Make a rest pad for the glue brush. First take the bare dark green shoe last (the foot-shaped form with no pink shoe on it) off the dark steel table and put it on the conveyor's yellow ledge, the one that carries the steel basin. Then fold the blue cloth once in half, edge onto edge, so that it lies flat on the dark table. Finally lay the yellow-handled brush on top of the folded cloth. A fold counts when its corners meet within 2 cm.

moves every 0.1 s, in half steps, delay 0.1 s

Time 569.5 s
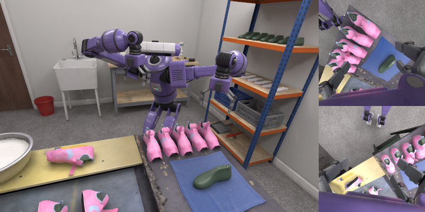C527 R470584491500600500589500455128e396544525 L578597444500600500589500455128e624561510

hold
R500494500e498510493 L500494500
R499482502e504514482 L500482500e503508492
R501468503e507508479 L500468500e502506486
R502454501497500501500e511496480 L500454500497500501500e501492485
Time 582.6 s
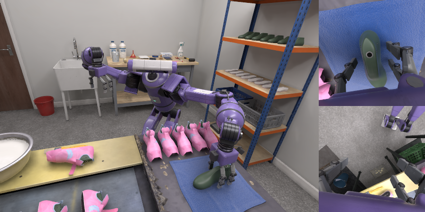C527 R404612524500600500589500455128e366584591 L578659391500600500535500406092e600598472

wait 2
L500500500500500500460
L500500500500500500460
L500500500500500500460
hold
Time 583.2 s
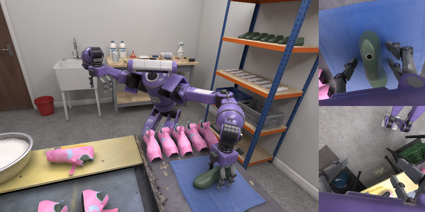C527 R404612524500600500589500455128e366584591 L578660391500600500535500406092e600598472

L500500500500500500460
L500500500500500500460
L500500500500500500490
L500500500500500500490
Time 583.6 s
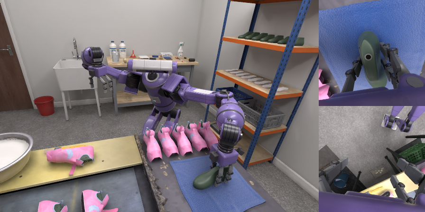C527 R404612524500600500589500455128e366584591 L578660391500600500535500406055e600598472

L500500500500500500490
hold
hold
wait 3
L495476503500498500500
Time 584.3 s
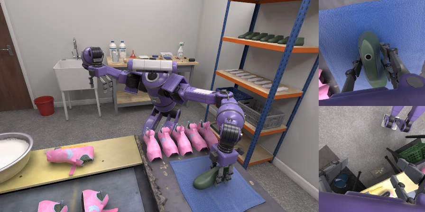C527 R404612524500600500589500455128e366584591 L578660391500600500535500406055e600598472

L488450504500492500500
L481422506498488499500
L471404511500486500500
L454404519499484502500
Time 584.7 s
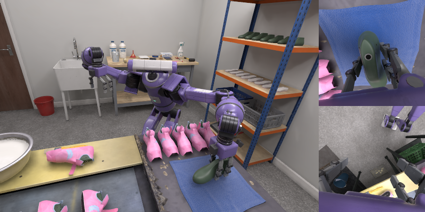C527 R404612524500600500589500455128e366584591 L575648393501600500541499409055e600597473

L437416526500482500500
L420438533502482501500
L406458536502484501500
L399478538502484501500e482500486
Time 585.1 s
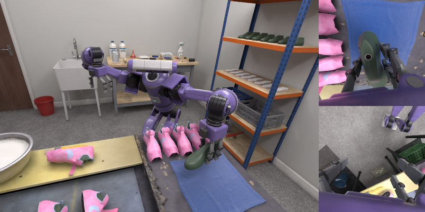C527 R404612524500600500589500455128e366584591 L560632399501600500553499415055e597595470

L398490540501482503500
L396494542501484503500
L396496542501484503500
L394496541499484502500
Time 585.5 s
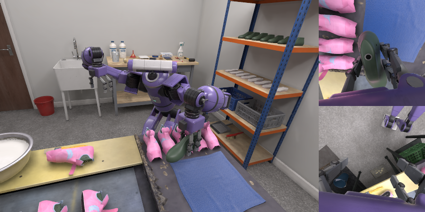C527 R404612524500600500589500455128e366584591 L538629408501600500564499423055e593596466

L394498541499482502500e456506469
L396496542502482501500e449498469
L396496542502484501500e448488472
L396496542499484502500e444484473
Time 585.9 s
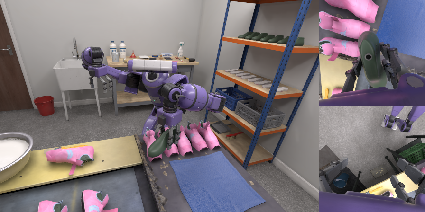C527 R404612524500600500589500455128e366584591 L515629416501600500574499432055e583597459

L398494542499484502500e439484474
L398494542501484503500e438480477
L398496542501484503500e432484477
L398496542499482502500e427482480
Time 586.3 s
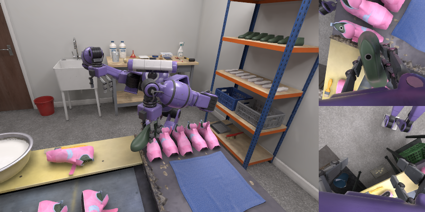C527 R404612524500600500589500455128e366584591 L492628426501600500582499442055e569593453

L398496542499482502500e425480484
L398502540499484502500e418486486
L401514539499484502500e420500486
L413540534500488500500e432516488
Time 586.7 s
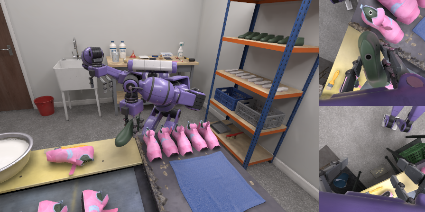C527 R404612524500600500589500455128e366584591 L470629435501600500589499454055e551590449

L427564529499492502500e447524489
L453586520e467538491
L473586512e484540492
L485568506e497534495
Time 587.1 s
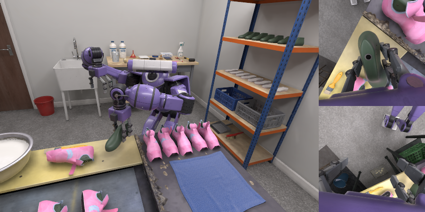C527 R404612524500600500589500455128e366584591 L456644440501600500591499459055e539595447

L495546503e497522497
L499522502e504506499
Le500498500
hold
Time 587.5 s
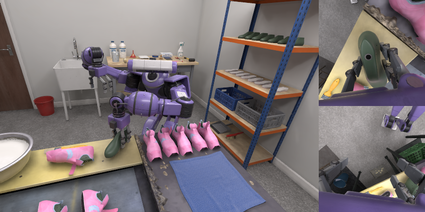C527 R404612524500600500589500455128e366584591 L454653441500600500591500458055e538600446

hold
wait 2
L500512500
L500524500
L500526500
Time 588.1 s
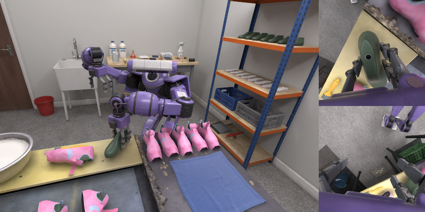C527 R404612524500600500589500455128e366584591 L454654441500600500591500458055e538600446

L500520500
L500516500
L500516500500500500525
hold
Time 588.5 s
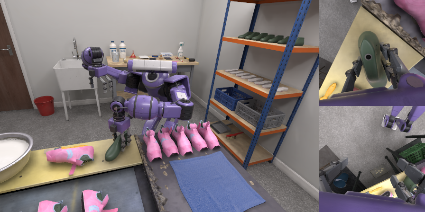C527 R404612524500600500589500455128e366584591 L454659441500600500591500458055e538603446

hold
hold
hold
hold
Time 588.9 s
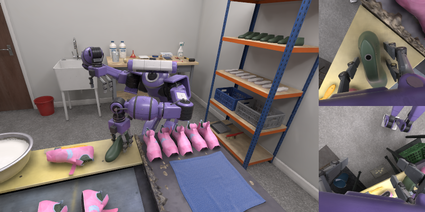C527 R404612524500600500589500455128e366584591 L454660441500600500591500458080e538604446

hold
hold
L500478500500498500500
L500450500500494500500
L500420500500490500500
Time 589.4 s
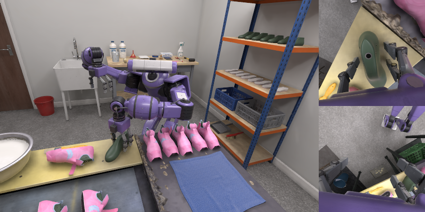C527 R404612524500600500589500455128e366584591 L454657441500600500591500460080e538603446

L503404499498486499500
L514398496500486500500e502448507
L530402493500486500500e520448511
R500500500 L558420483500486500500
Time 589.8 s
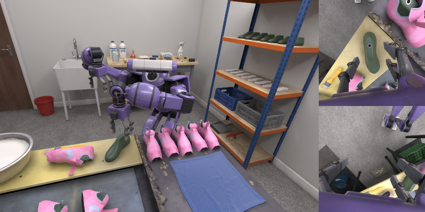C527 R404612524500600500589500455128e366584591 L456636440500600500595500469080e538594447

L583446477501486498500
L599470474501486498500
L606488474500486500500
L606496472500486500500e596500523
